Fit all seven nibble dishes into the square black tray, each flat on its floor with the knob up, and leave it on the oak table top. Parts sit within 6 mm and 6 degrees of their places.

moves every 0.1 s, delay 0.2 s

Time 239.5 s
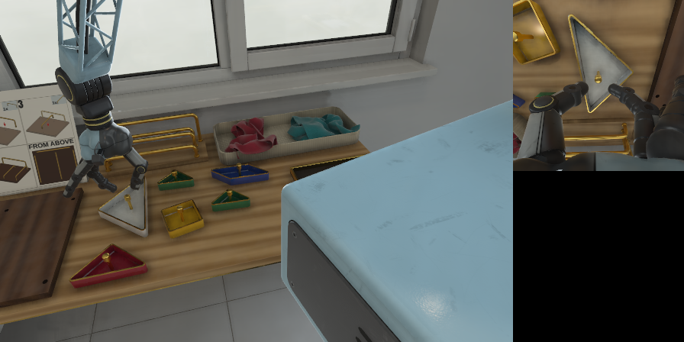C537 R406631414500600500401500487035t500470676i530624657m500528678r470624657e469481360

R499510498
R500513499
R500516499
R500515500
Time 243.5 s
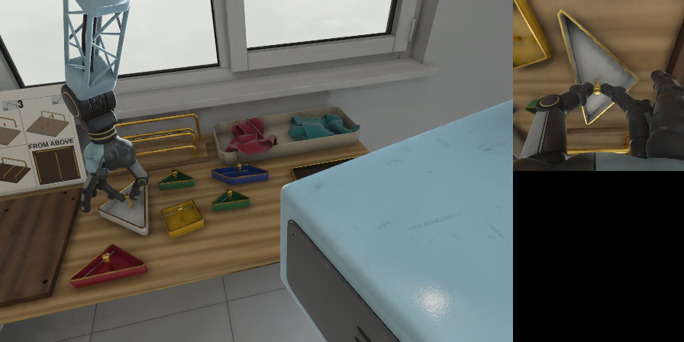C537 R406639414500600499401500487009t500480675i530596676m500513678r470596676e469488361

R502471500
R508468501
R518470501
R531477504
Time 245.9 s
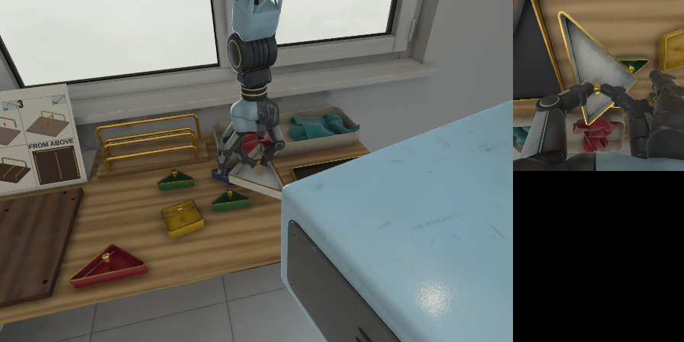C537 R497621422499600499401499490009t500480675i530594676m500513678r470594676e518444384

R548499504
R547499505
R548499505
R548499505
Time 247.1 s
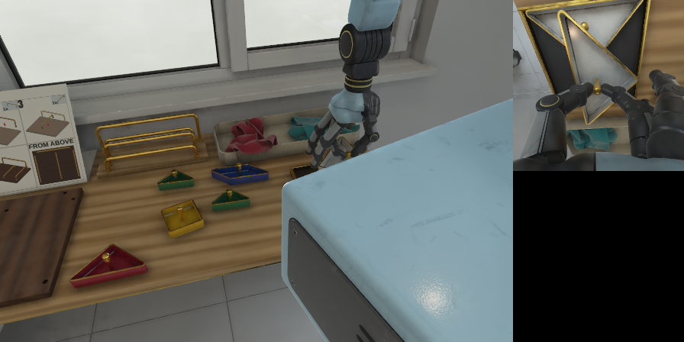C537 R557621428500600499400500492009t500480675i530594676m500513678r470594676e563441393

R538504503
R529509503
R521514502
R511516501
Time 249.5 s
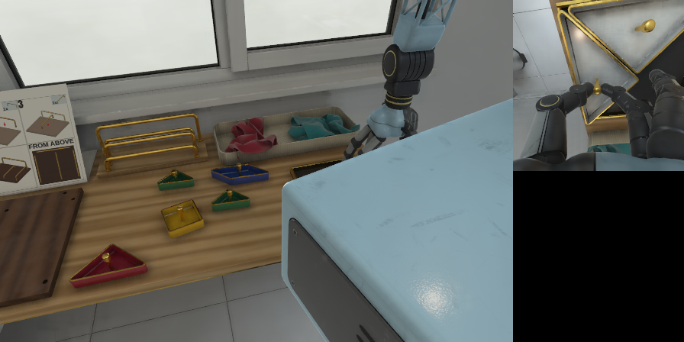C537 R580634429499600499400499493009t500480675i530594676m500513678r470594676e583453397

R500499500
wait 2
R501500500
R501501499500499500500
R501503499
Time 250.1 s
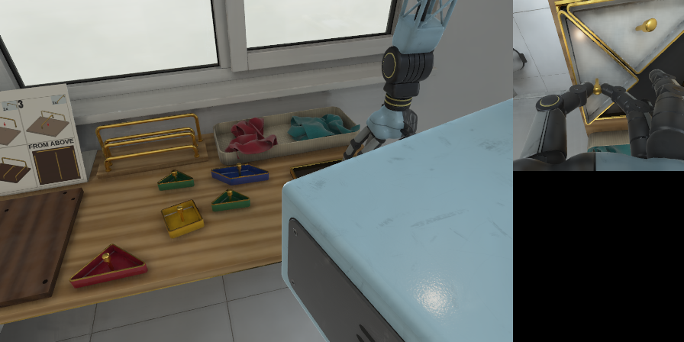C537 R580634430499600499400499493009t500480675i530594676m500513678r470594676e583454397

R500505500
R500507500
R500507500
R500505500
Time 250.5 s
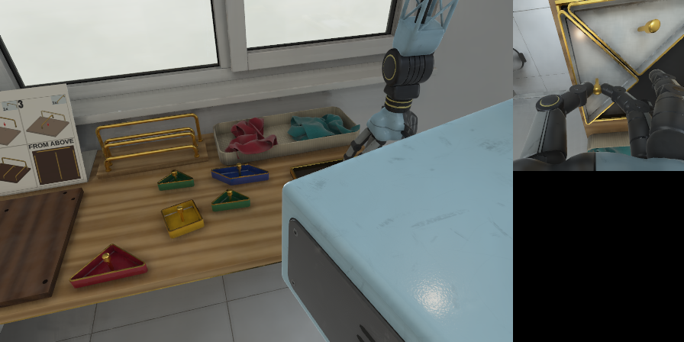C537 R580636429499600499400499492009t500480675i530594676m500513678r470594676e583455398

R500502500
hold
hold
hold
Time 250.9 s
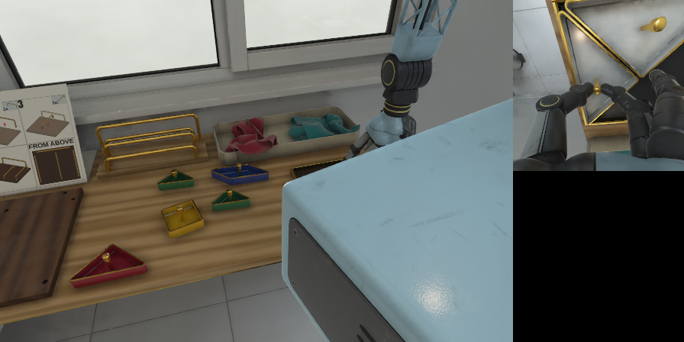C537 R580638430499600499400499492009t500480675i530594676m500513678r470594676e583458399

R500500500t500510497m500486494
Rt500499500m500499500
Rm500501500
hold
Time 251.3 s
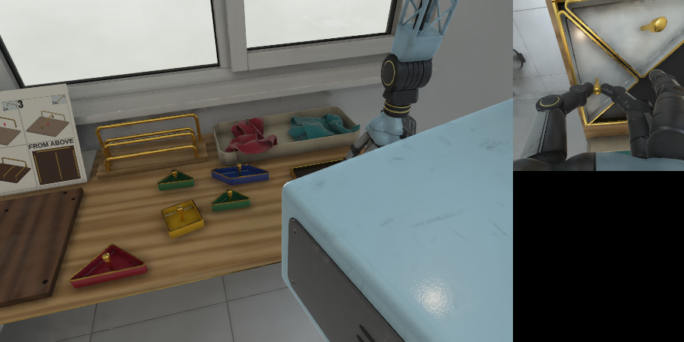C537 R580639429499600499400499492010t500480675i530594676m500513678r470594676e583458399

Rt500500499m500500499
Rt500499499m500500499
Rt500495500i500502499m500505500r500502499
Rt500490500i500515492m500512500r500515492
Ri500517491r500517491
Rt500495500i500517490m500507500r500517490
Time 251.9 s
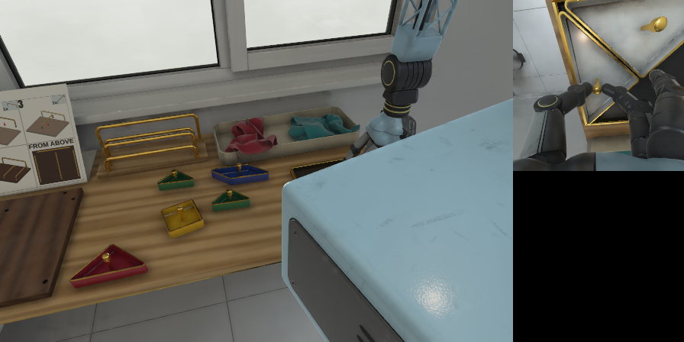C537 R580639430499600499400499492016t500477675i530594676m500516678r470594676e583458399

Rt500500501i500515489r500515489
Rt500502500i500513490r500513490
Rt500503500
Rt500502500
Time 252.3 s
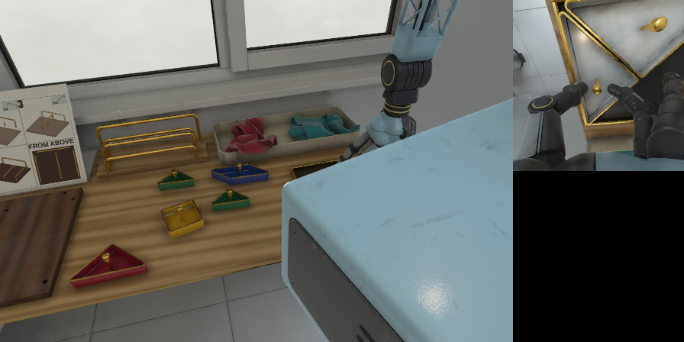C537 R580639430499600499400499492033t500469676i530613666m500526678r470613666e583458399

Ri500504497r500504497
hold
hold
R500496500500500499500t500498500m500502500
R500492500
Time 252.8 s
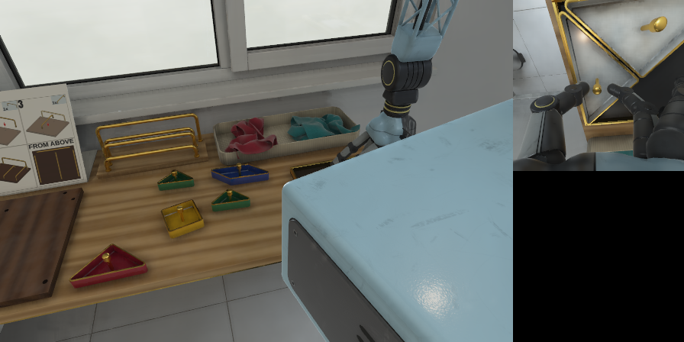C537 R580639429499600499400499492031t500472676i530625657m500526678r470625657e583458399

R499485500
R500480499
R496474498e492477491
R489472496
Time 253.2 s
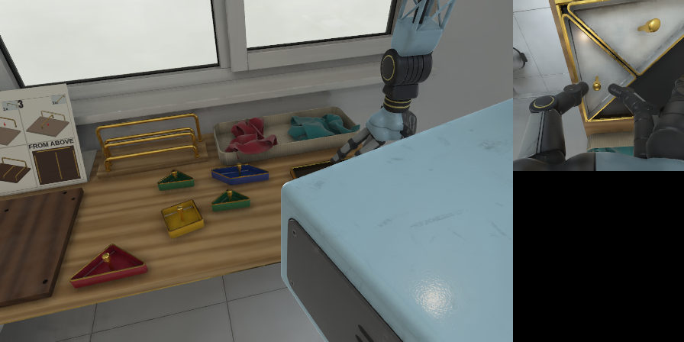C537 R580634430500600499400500492034t500470676i530625657m500528678r470625657e582455398

R475477491
R463484485
R455492483500499500500
R451497481
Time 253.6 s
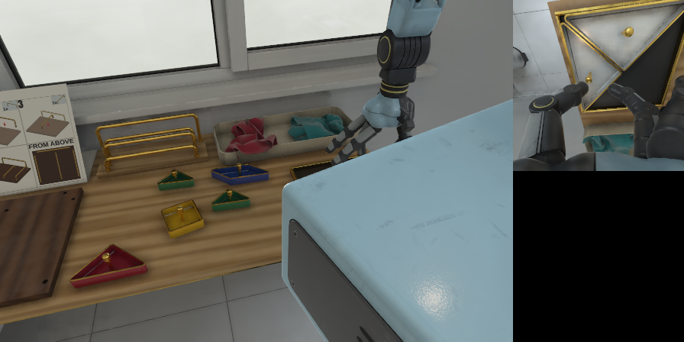C537 R573624427500600499400500492035t500470676i530625657m500528678r470625657e577445394

R450500480
R451500480
R451500481
R451500481500499500500
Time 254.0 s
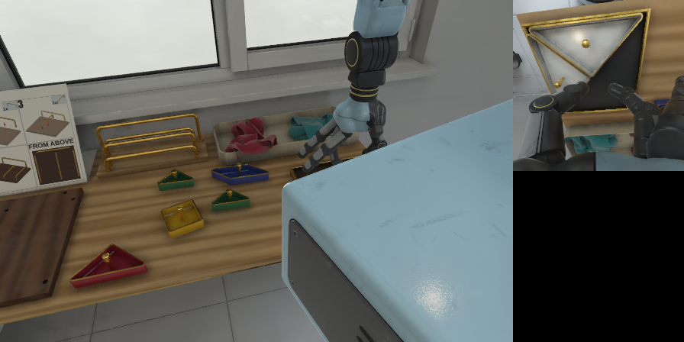C537 R553623419500600500400500492035t500470676i530625657m500528678r470625657e560441392

R451500481
R450500481
R450500481
R450500482
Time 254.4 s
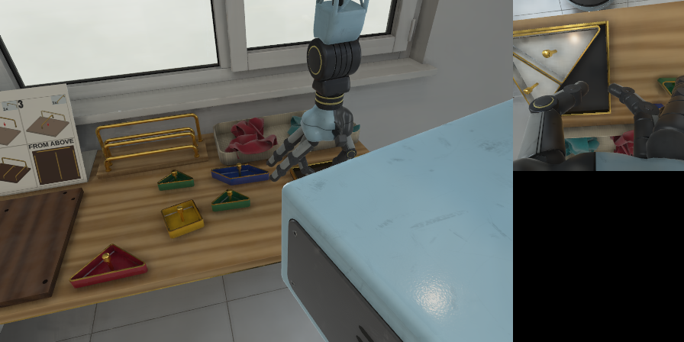C537 R533623411500600500400500491035t500470676i530625657m500528678r470625657e541440389

R450500482500499500500
R450499481
R451499480
R452500480
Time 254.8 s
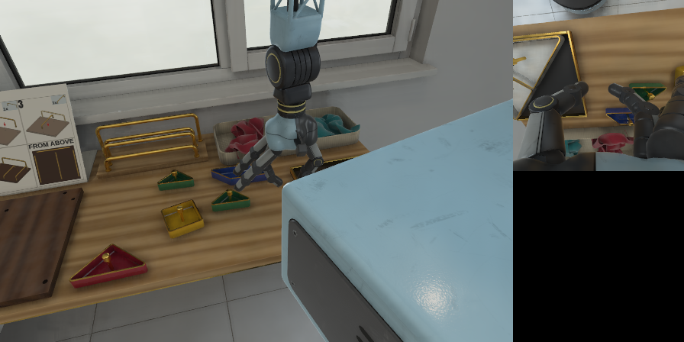C537 R512623404500600500400500490035t500470676i530625657m500528678r470625657e523440384

R452501481
R451501481500499500500
R451500480
R451500480
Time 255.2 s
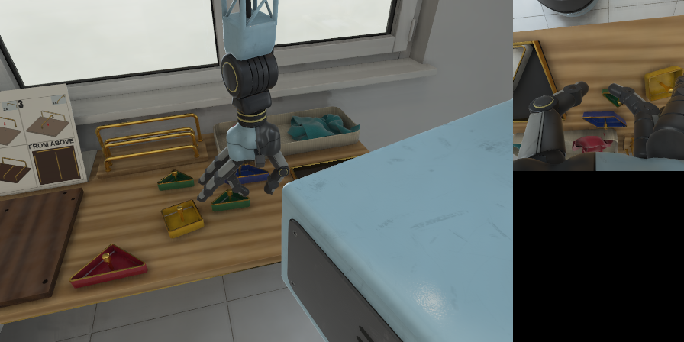C537 R491623396500600500400500490035t500470676i530625657m500528678r470625657e506441375

R451500480e466504473
R451500481
R451500481500499501500
R451500481
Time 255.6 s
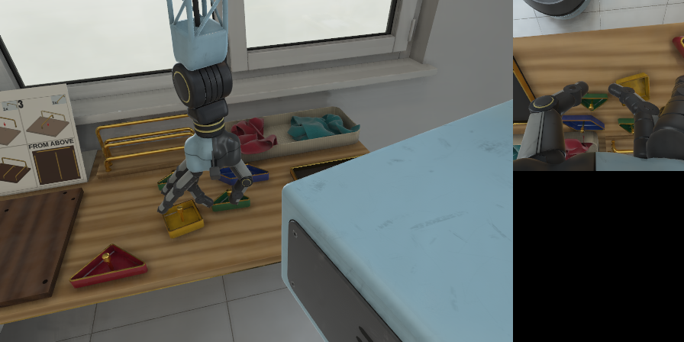C537 R471623388500600500401500490035t500470676i530625657m500528678r470625657e491442364

R451500482500499500500
R451500481e471508470
R451501480
R451501480
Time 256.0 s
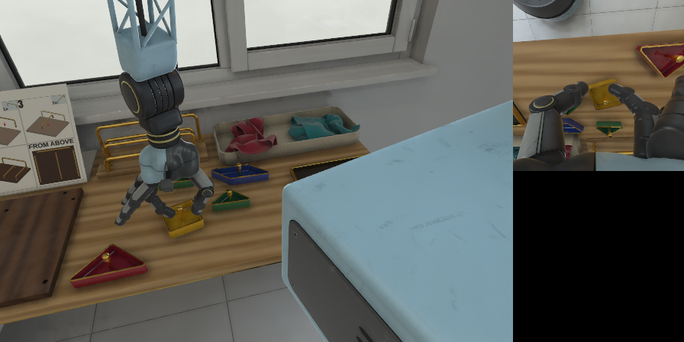C537 R450623380500600500401500489035t500470676i530625657m500528678r470625657e479445353

R451500481500499501500
R451500481
R454502482e479513474
R457503484
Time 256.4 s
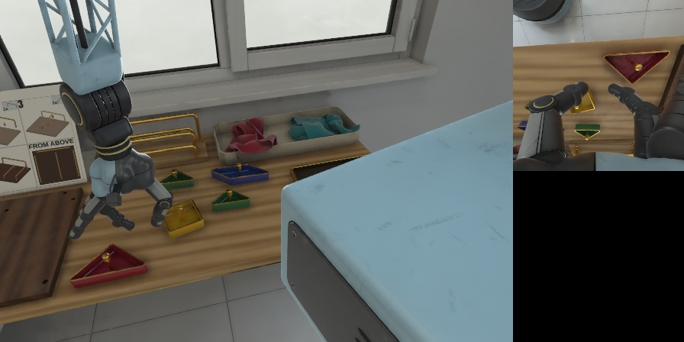C537 R429623372500600500401500488035t500470676i530625657m500528678r470625657e468449342

R464507486
R472511488
R484515493
R494516498
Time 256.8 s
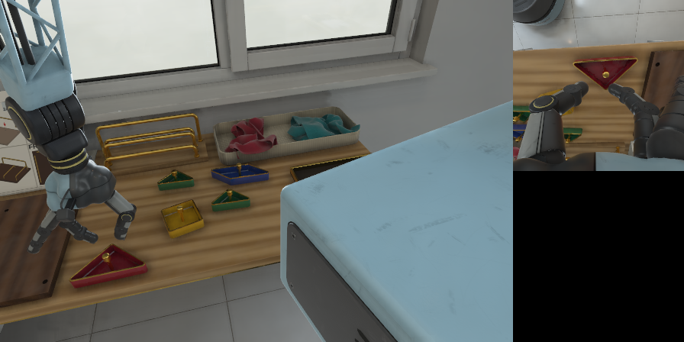C537 R413626365500600500401500488035t500470676i530625657m500528678r470625657e460455332

R499513500
R500508501
R500503500
R501501500500499500500
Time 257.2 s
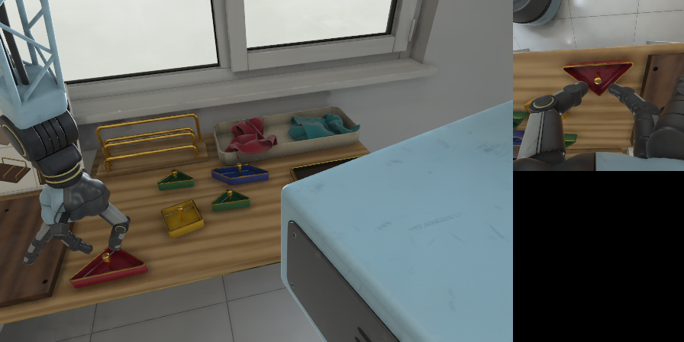C537 R410632364500600500401500488035t500470676i530625657m500528678r470625657e457462331

hold
hold
R500502499
R501505499
